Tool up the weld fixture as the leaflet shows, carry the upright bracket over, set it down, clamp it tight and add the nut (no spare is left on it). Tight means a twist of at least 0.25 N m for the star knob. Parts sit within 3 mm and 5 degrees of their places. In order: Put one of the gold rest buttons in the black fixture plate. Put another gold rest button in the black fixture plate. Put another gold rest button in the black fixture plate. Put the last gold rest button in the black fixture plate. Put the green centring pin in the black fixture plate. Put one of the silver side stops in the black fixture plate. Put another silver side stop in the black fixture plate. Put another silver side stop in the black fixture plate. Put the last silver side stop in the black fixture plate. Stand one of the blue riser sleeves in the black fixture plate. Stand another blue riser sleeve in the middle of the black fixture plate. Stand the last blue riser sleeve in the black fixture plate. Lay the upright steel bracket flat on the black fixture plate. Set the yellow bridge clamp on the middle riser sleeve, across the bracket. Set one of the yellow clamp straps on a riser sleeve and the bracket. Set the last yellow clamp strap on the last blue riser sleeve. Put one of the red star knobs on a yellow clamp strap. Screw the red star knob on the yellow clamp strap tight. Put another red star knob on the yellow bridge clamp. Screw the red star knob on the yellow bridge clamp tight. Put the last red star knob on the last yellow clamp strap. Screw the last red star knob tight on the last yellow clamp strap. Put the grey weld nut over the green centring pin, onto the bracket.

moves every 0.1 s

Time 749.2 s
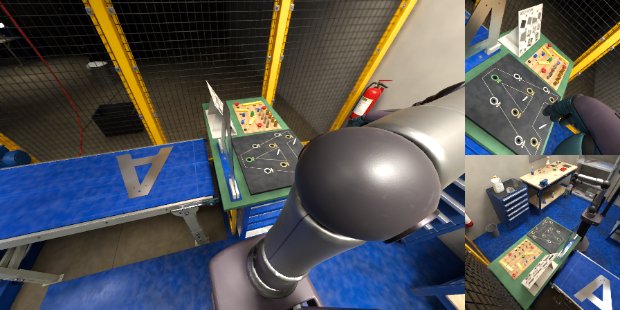C546 R589578336500600500471500596096t515488623i521606624m504606625r487607622l472604602e522530272

hold
B500498500
B500494500
B500487500
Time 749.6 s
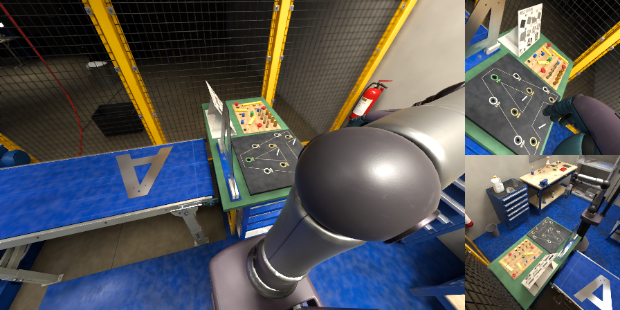C546 R589578336500600500471500596096t515488623i521606624m504606625r487607622l472604602e522530272

B500480500
B500473500
B501467500
B501462500
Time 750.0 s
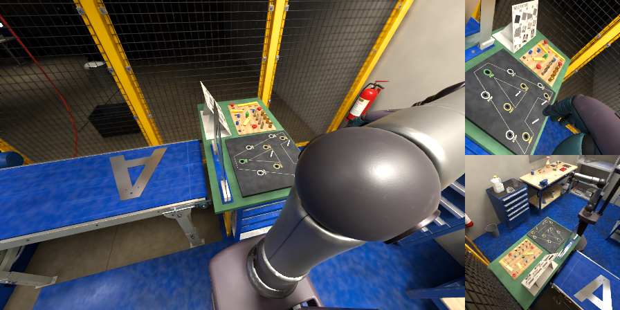C546 R589578336500600500471500596096t515488623i521606624m504606625r487607622l472604602e520531271

B501456500
B501450501
B500446500
B500443500
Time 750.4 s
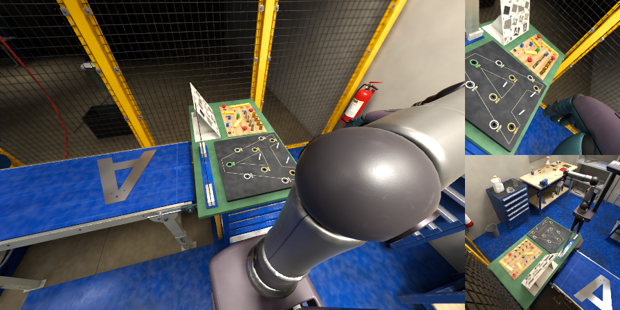C546 R589578336500600500471500596096t515488623i521606624m504606625r487607622l472604602e519530271

B501438500
B501435500
B501432500
B501430500
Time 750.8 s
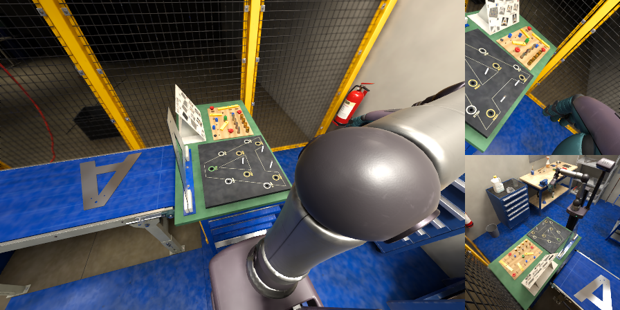C546 R589578336500600500471500596096t515488623i521606624m504606625r487607622l472604602e518530271

B501429500
B501428500
B501427500
B501427500
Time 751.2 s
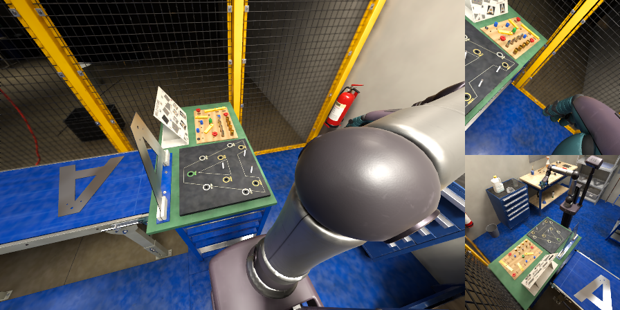C546 R589578336500600500471500596096t515488623i521606624m504606625r487607622l472604602e522530272

B501428500
B501429500
B501431500
B500434500
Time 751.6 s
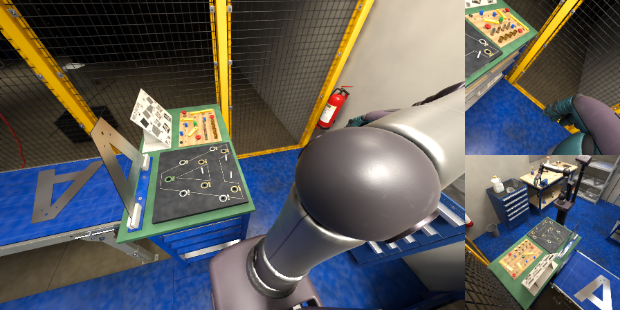C546 R588578336500600500471500596096t515488623i521606624m504606625r487607622l472604602e518530271

B500438500
B501441500
B501445500
B501450500
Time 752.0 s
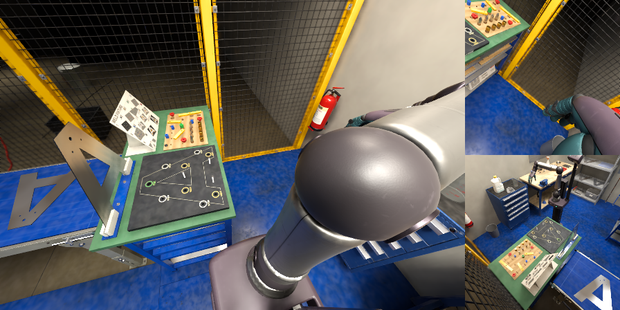C546 R588578336500600500471500596096t515488623i521606624m504606625r487607622l472604602e521530272

B501455500
B500460501
B500466501
B500472500
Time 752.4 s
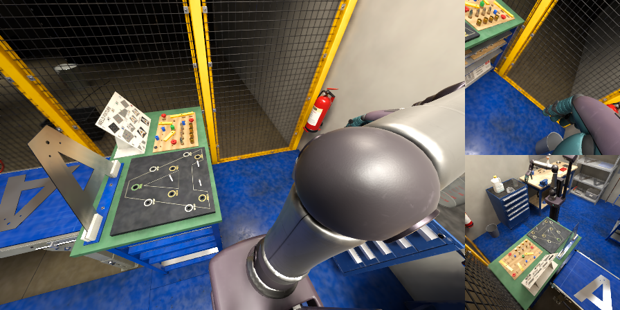C546 R588578336500600500471500596096t515488623i521606624m504606625r487607622l472604602e520530271

B500478499
B500485500
B500491500
B501496501
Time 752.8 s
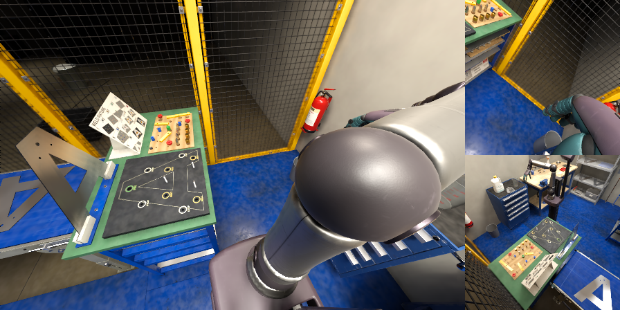C546 R588578336500600500471500596096t515488623i521606624m504606625r487607622l472604602e521530272

B503496505
B506492512
B509486519
B512480526
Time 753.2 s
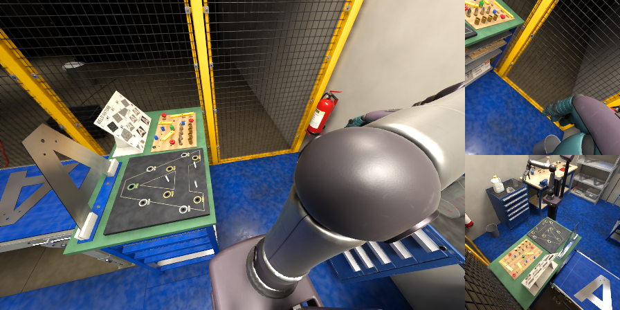C546 R589578336500600500471500596096t515488623i521606624m504606625r487607622l472604602e522530271

B515475533
B519471540
B522467546
B525463551
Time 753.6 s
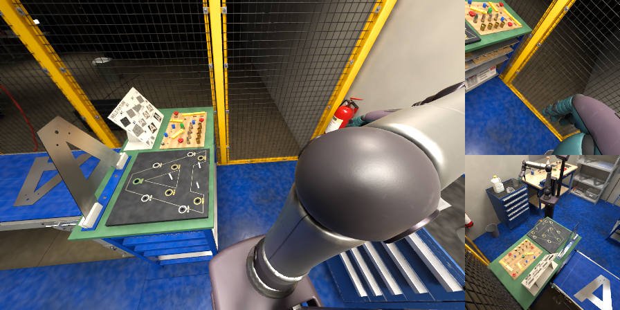C546 R589578337500600500471500596096t515488623i521606624m504606625r487607622l472604602e521531271

B528459557
B531456562
R501501503 B533452567
B535449571
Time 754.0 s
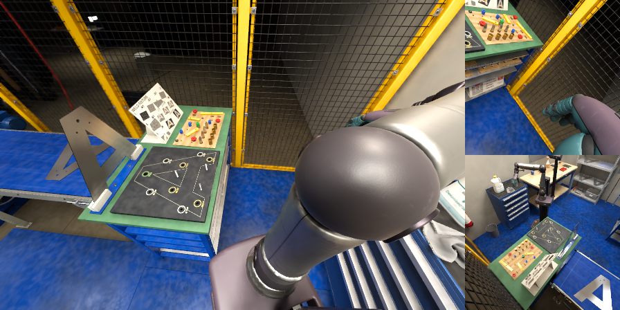C546 R589578336500600500471500596096t515488623i521606624m504606625r487607622l472604602e520530270

B537447575
B538446578
B540444580
B541442581
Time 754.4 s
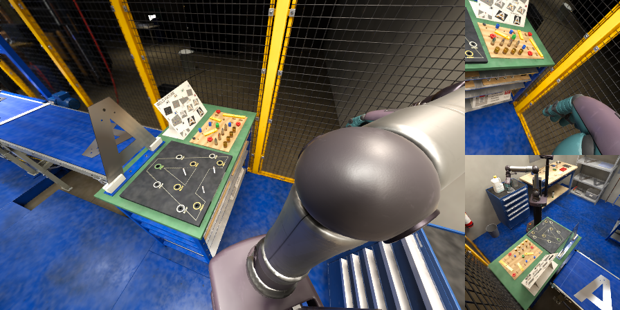C546 R588578337500600500471500596096t515488623i521606624m504606625r487607622l472604602e519530270

B542441583
B543441585
B542440584
B541441583
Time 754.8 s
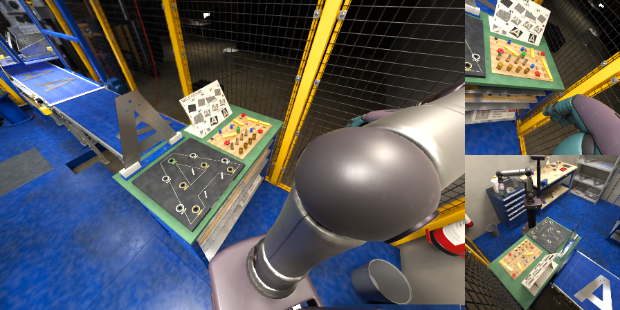C546 R588578336500600500471500596096t515488623i521606624m504606625r487607622l472604602e519530269

B541442583
B541443581
B539444578
B538446575
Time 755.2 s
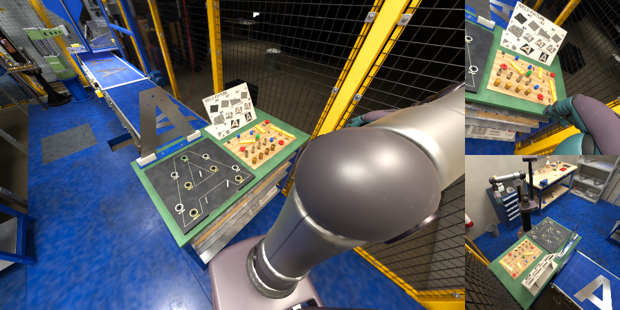C546 R588578336500600500471500596096t515488623i521606624m504606625r487607622l472604602e519531269

B536449572
B533452568
B531455564
B529458559
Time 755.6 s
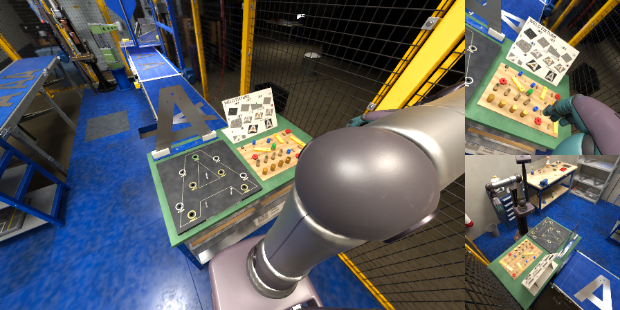C546 R588578336500600500471500596096t515488623i521606624m504606625r487607622l472604602e521530272

B526462553
B522466547
B519470541
B516475535
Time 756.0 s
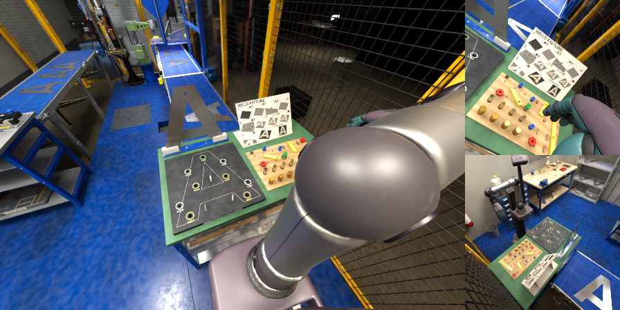C546 R588578336500600500471500596096t515488623i521606624m504606625r487607622l472604602e521530271

B513480529
B510484522
B507489514
B503495507
